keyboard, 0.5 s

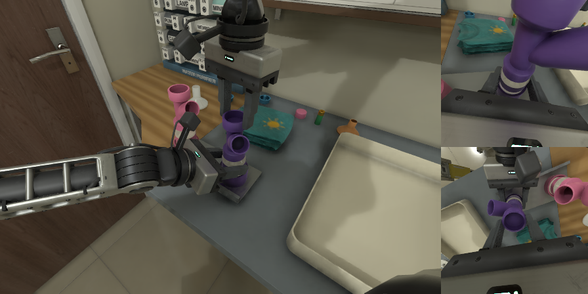R 29 212 311, -1 100 -1, -70 0 71, 45. L 29 333 310, 75 43 49, 55 -1 -84, 51. Base. Head -21 43. Camera 395, 0 68 73, 100 0 0

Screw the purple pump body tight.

R> r1 e18 x11 L> a34 r19 s22 q2 z25
